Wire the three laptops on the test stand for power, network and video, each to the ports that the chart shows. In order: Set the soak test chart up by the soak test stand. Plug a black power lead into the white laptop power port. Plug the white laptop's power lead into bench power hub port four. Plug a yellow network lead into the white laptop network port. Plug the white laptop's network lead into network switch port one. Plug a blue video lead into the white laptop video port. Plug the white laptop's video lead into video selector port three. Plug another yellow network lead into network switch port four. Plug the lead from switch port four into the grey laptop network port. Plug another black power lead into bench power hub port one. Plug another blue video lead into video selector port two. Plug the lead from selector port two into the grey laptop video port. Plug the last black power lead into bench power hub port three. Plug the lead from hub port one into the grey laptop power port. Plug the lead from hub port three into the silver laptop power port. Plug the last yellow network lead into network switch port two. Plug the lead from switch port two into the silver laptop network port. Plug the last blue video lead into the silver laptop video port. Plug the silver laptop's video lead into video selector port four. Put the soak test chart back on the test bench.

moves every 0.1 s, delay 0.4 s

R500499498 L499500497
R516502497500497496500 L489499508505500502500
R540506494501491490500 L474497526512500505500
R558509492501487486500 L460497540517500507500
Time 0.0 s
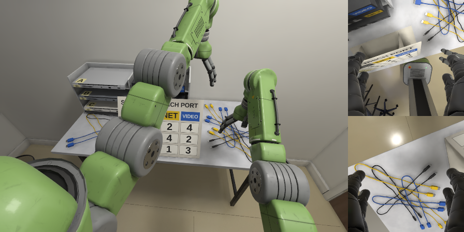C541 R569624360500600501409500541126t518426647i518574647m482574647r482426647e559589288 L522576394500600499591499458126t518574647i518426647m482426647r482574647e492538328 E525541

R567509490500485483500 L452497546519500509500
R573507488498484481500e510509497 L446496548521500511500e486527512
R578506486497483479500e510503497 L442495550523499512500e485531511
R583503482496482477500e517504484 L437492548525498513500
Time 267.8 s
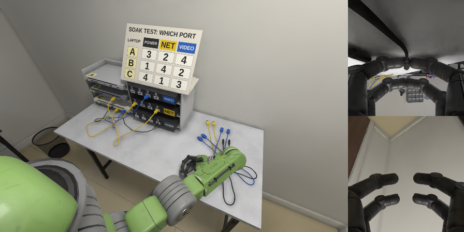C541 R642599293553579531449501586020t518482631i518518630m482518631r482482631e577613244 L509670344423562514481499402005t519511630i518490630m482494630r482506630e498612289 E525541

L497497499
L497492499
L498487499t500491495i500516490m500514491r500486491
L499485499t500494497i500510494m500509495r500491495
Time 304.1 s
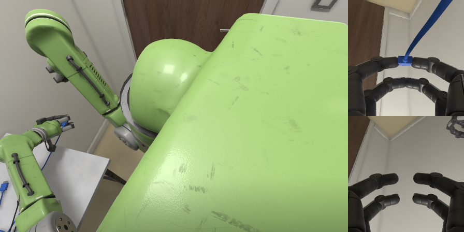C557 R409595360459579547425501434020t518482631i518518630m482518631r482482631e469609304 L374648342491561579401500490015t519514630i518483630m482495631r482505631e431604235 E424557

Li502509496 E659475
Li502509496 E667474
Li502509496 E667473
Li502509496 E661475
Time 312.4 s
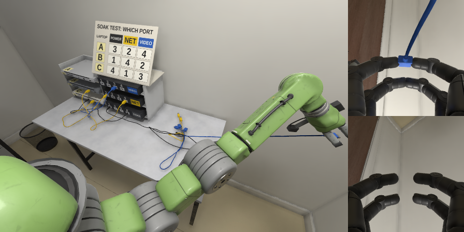C541 R642601292553579531449501586020t518482631i518518630m482518631r482482631e576614244 L631589330579561494508500600015t518514630i518483630m482495632r482505631e519581296 E525541

L499473498t500488493i504518490m500520485r500481486
L499473499t500487492i504520488m500522483r500479484
L498473500i504520488m500522484
L498474500i504520488
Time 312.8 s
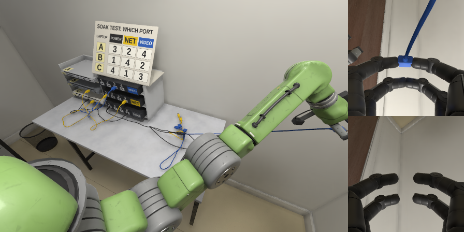C541 R642601292553579531449501586020t518482631i518518630m482518631r482482631e576614244 L630580330579561494508500600014t518514630i518483630m482495632r482505631e520575297 E525541

L498475500i504520488e505485503
L498480499i504520488
L499487498i504520488
L499493498i504520488
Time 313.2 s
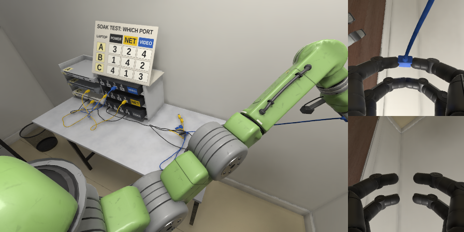C541 R642601292553578531449501586020t518482631i518518630m482518631r482482631e576614244 L631570330579561494508500600014t518513630i518483630m482495631r482505631e521567298 E525541

L498496499i504520488
Li504520488
Li504520488
Li504520488
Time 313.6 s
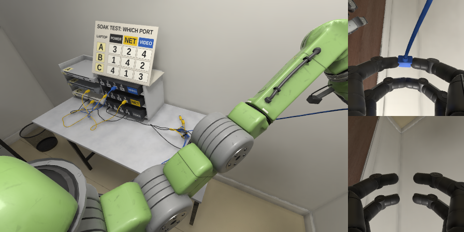C541 R642601292553578531449501586020t518482631i518518630m482518631r482482631e576614243 L630562330579561494508500600014t518513630i518483630m482495631r482505631e523562298 E525541

Li504520488
Li504520488
Li504520488
Li504520488
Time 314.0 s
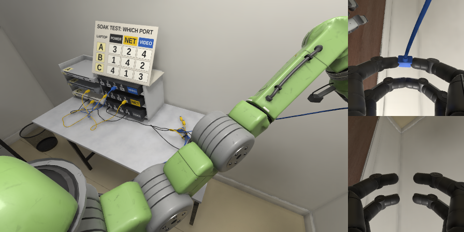C541 R642601292553579531449501586020t518482631i518518630m482518631r482482631e576614244 L630560330579561494508500600014t518513630i518483630m482495631r482505631e523561299 E525541

Li504520488
R499496499 L499496499i504520488
R499489499e501490501 L499489499i504520488e501489501
R498481499e501482501 L498481499i504520488e500481501
R498475499e501477502 L498473498i504520488e500475501
R498473499e501476502 L498473498i504520488e501474501
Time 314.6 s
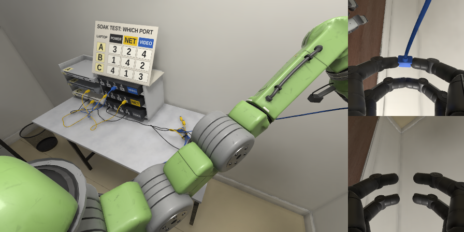C541 R642601292553579531449501586020t518482631i518518630m482518631r482482631e576614244 L631560330579561494508500600014t518513630i518483630m482495631r482505631e523561299 E525541

R498475499e501476501 L498474499i504520488e501475501
R498475500e501476501 L498476499i504520488e500475501
R499477500e501478501 L498477499i504520488e500476501
R499477499e501479501 L498478499i504520488e501477501
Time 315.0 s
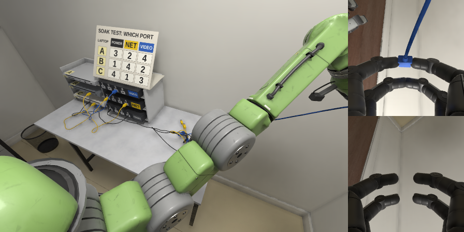C541 R642600292553579531449501586020t518482631i518518630m482518631r482482631e576613244 L631559330579561494508500600014t518513630i518483630m482495631r482505631e523560298 E525541

R498479499e501480501 L498478499i504520488e501478501
R498481499e500482501 L498480499i504520488e501480501
R498487499e499487500 L498487499i504520488e500485500
Re500493500 Li504520488e500493500
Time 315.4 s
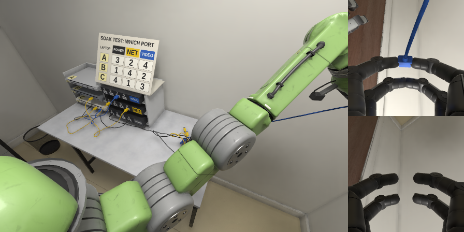C541 R642599292553578531449501586020t518482631i518518630m482518631r482482631e577613244 L631559330579561494508499600014t518513630i518483630m482495631r482505631e523559298 E525541

L499498499i504520488
L499499499i504520488
Re501499501 Li504520488e501499500
Li504520488
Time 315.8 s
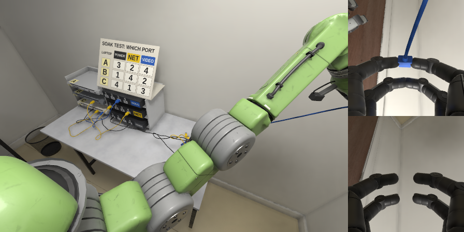C541 R642599292553579531449501586020t518482631i518518630m482518631r482482631e576613243 L630559330579561494508499600014t518513630i518483630m482495631r482505631e523560298 E525541

Li504520489
Li504520489
Li504520488
Li504520488
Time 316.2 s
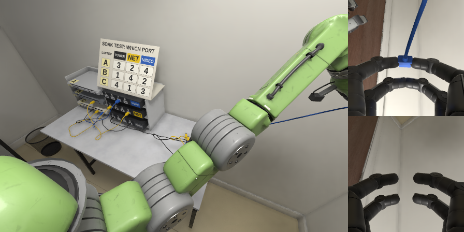C541 R642600292553579531449501586020t518482631i518518630m482518631r482482631e576613243 L631560330579561494508500600014t518513630i518483630m482495631r482505631e522560298 E525541

Li504520489
Li504520489
Li504520489
Li504520488
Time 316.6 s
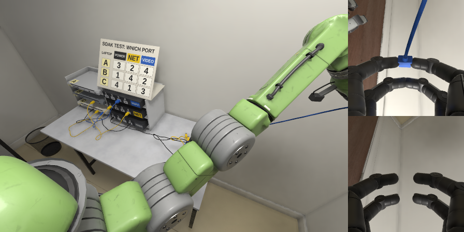C541 R642600292553579531449501586020t518482631i518518630m482518631r482482631e576613243 L631560330579561494508499600014t518513630i518483630m482495631r482505631e523560298 E525541

Li504520489
Li504520489
Li504520489
Li504520489
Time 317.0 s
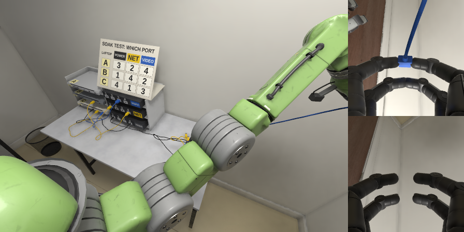C541 R642600292553579531449501586020t518482631i518518630m482518631r482482631e576613243 L631560330579561494508499600014t518513630i518483630m482495631r482505631e522560298 E525541

Li504520489
Li504520489
Li504520489
Li504520489
